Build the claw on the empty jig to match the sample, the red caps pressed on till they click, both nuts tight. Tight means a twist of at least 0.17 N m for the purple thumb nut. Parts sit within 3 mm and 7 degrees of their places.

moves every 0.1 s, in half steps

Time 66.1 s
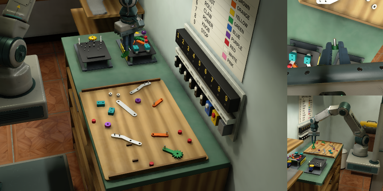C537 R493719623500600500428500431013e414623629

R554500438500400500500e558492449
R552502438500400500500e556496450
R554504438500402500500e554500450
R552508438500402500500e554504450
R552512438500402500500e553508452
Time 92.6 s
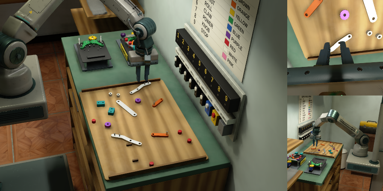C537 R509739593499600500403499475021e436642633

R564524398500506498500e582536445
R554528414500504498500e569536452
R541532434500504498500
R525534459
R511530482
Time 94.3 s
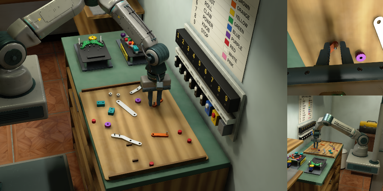C537 R520753575500600500402500478021e455654621

R500500500500500500478
hold
hold
hold
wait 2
R498486500
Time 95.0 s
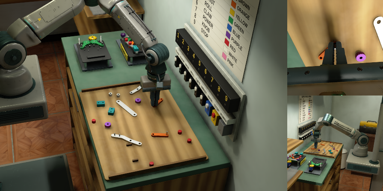C537 R520753575500600500402500478004e455654621

R495470505
R478456524500498500500
R455452546500496500500e448460537
R431452573500492500500
R414460590500490502500
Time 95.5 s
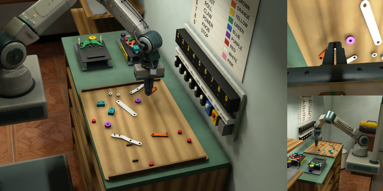C537 R511743584501600500403501475004e445645627

R405468597500488502500
R403474598500488502500e391454549
R403476600498490502500
R403480600498490502500
R403484600500488500500
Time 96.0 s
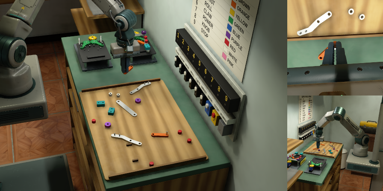C537 R487736610500600500406500466004e416632639

R403486600502488500500e388474519
R404490602500490502500
R404492602500490502500
R405494599500488502500
R405496597500488502500e403496500
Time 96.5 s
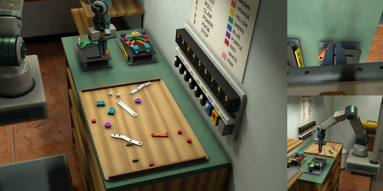C537 R462733637500600500410500456004e387627642

R408502593500490500500e409504503
R417506587500490500500e421508501
R435512568e446510503
R454518549502494502500e466512506
R476522526e487510508
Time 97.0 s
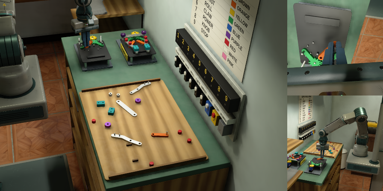C537 R442735657500600500414500450004e369629643

R491522510e499510508
R500514500e505506505
Re502502502
hold
R500500500
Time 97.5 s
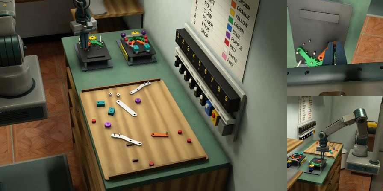C537 R441739658500600501414500449004e369631645

hold
hold
R500504500
R500508500
R500510500
R500512498
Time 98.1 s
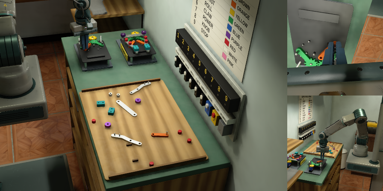C537 R441740659500600501414500449004e370631645

R500516498
R500516500
R500510500
R500504500
hold
hold
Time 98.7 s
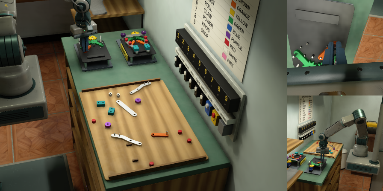C537 R441743658500600501414500449004e371632646

R500502500500500500514
R500502500500500500511
hold
hold
R500492500
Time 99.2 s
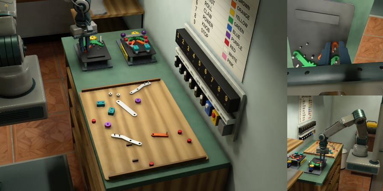C537 R441743659500600501414500449015e371633647

R500480500
R503472495
R510470486500498500500
R523474468500494500500
R541480442500490500500
